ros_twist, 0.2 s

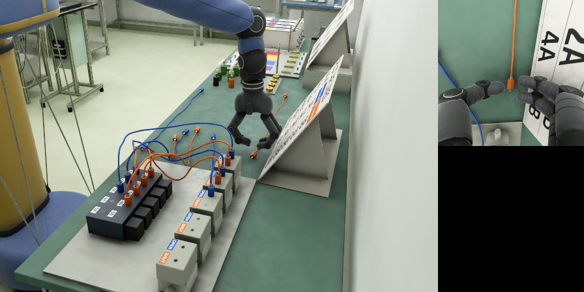R 1022 -196 37, 9 -1 -100, 99 -8 9, 22, tips 0 -23 158, 15 21 159, -15 21 159. Camera 1176 -1233 622, -22 84 -49, 97 26 2

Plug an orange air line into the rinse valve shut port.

twist: {linear: {x: 0.001, y: -0.002, z: -0.057}, angular: {x: -0.02, y: -0.32, z: -0.04}}
gripper: {position: 0.014}
thumb: {thumb_x: 0.000, thumb_y: 0.028, thumb_z: -0.011}
index: {index_x: 0.000, index_y: -0.025, index_z: -0.012}
middle: {middle_x: 0.000, middle_y: -0.020, middle_z: -0.012}
